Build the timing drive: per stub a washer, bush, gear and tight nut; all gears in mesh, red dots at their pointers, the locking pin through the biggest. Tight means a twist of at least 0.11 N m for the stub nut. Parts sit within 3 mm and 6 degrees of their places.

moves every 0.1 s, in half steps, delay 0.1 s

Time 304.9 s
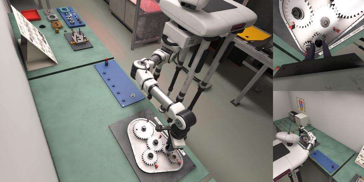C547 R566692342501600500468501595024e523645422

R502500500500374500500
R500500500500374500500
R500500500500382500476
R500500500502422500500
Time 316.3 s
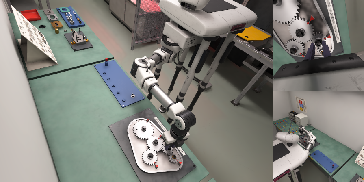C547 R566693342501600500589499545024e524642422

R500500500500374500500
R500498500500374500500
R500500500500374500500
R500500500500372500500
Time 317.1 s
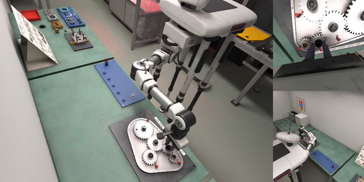C547 R566693342501600499432501573024e523646422

R502500500500382500476
R500500500502422500500
hold
R500502500500494500500
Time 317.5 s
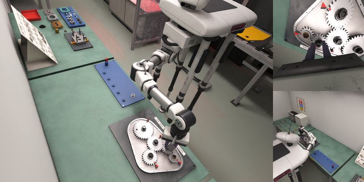C547 R566693342501600500403501525017e523647421

hold
hold
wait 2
R500502500500550500500
R500502500500598500500e500504498
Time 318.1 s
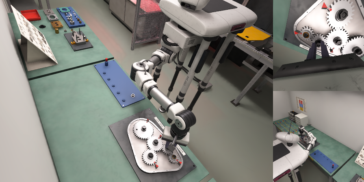C547 R566693342501600500403501526016e523647421

R500502500500624500500
R500502500500624500500
R500502500500626500500
R500502500500626500500
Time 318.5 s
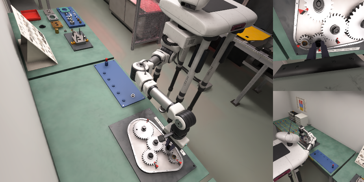C547 R566693342501600500455501589016e523647421

R500500500500626500500
R500500500500626500500
R500500498500628500500
R500500498500628500500
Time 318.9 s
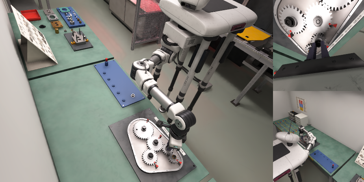C547 R566693343501600500539499592016e523645422

R500500498500626500500
R500500498498626500500
R500500498498626500500
R500500498500626500500
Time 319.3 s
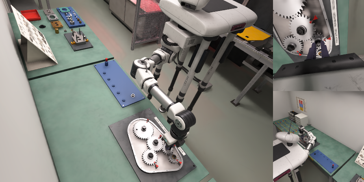C547 R566693343502600500592498539016e523643422

R498500498500626500500
R498500498500626502500
R498500498500626502500
R498500498500626502500
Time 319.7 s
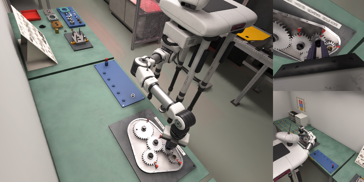C547 R566693343502600500584499446016e524640423

R498500498500628500500
R498500498500628500500
R498500498500626500500
R498500498500626502500
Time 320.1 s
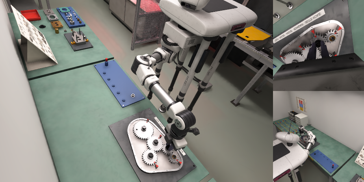C547 R566693343502600500522500403016e524637423

R496500498500626502500
R496498498500618500510
R496498500500578500508
R498498500500534500500
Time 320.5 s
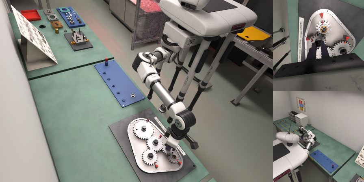C547 R566694343502600500435501424016e525633424

hold
R500500500500492500500
R500500500500450500500
R500502500500406500500
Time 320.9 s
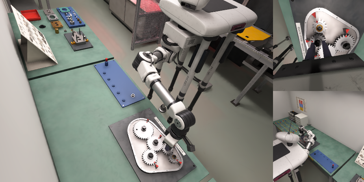C547 R566693342502600500431501428024e525633424

R500502500500380502500
R500500500500374502500
R500500500500374500500
R500500500500374500500
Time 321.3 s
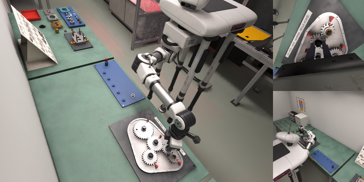C547 R566693342501600500508500400024e524637423

R500502500500374500500
R502500500500374500500
R500500500500374500500
R500500500500374500500
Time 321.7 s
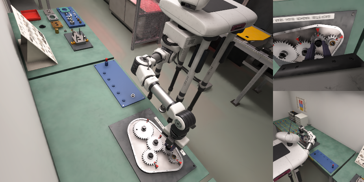C547 R566693342501600500575499433024e524639423

R500500500500374500500
R500500500500374500500
R500500500500374500500
R500502500500374500500
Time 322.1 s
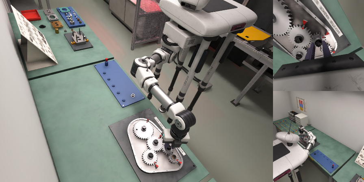C547 R566693342501600500597499525024e523643422

R500500500500374500500
R502500500500372500500
R500500500500372500500
R500502500500374500500
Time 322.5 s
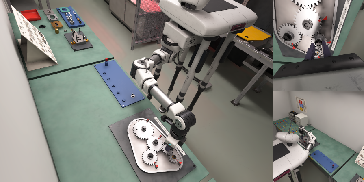C547 R566693342501600500543500590024e523645422

R500500500500374500500
R500500500500374500500
R500500500500374500500
R500500500500374500500
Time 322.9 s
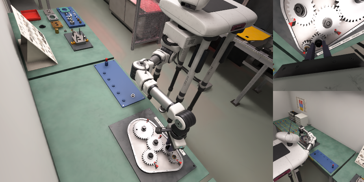C547 R566693342501600500458501591024e523646422

R500500500500374500500
R500500500500382500476
R500502500500422500500
hold
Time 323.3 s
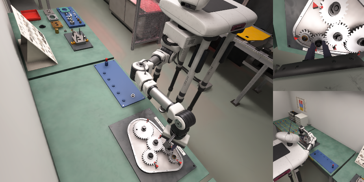C547 R566693342502600499405502531024e523648422

R500500500500494500500
hold
hold
hold
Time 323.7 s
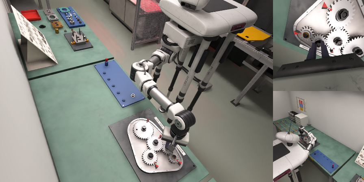C547 R566693342502600499403502524016e523648422

hold
R500500500502546500500e502504498
R500500500502594500500
R500500500500620500500
R500500500500620500500
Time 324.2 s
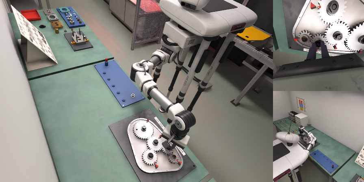C547 R566693342502600500421501561016e523648421

R500500500500620500500
R500500500500620500500
R500500500500622500500
R500500500500622500500
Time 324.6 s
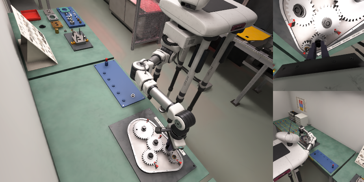C547 R566694343502600500502500600016e523646422

R500500500500622500500
R500500498500620500500
R500500498500620500500
R500500498500620500500
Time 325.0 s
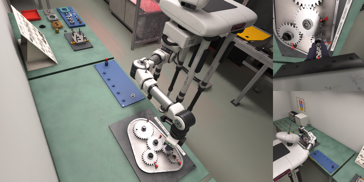C547 R566694343502600500575499566016e523644422

R500498498500622500500
R500498498500622500500
R498498498500622500500
R498498498500620500500
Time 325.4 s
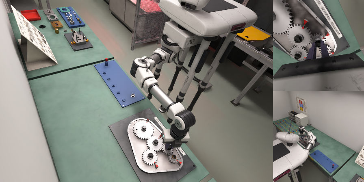C547 R566694343502600500599498488016e523641423

R498498498500620500500
R498498498500622502500
R498498498500622502500
R498498498500618500500
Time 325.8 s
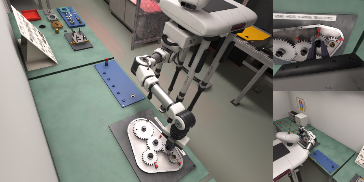C547 R566694343502600500558499418016e524638423

R498498498500606500500
R498498498500590500500
R498498498500572502500
R498498498500558502500
